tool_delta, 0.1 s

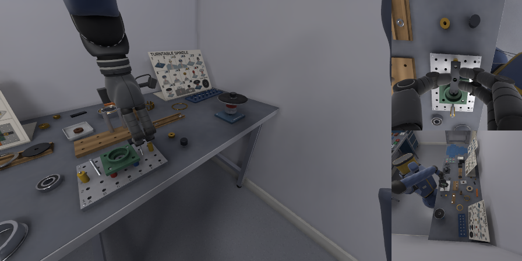R -165 234 308, 3 100 2, 64 -1 -77, 12, tips 0 -21 159, 15 13 161, -15 13 161. Base. Head -3 34. Camera 316, 0 56 83, 100 0 0

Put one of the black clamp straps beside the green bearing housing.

R500500502500500500488t500505498i500496498m500497498 B500500500
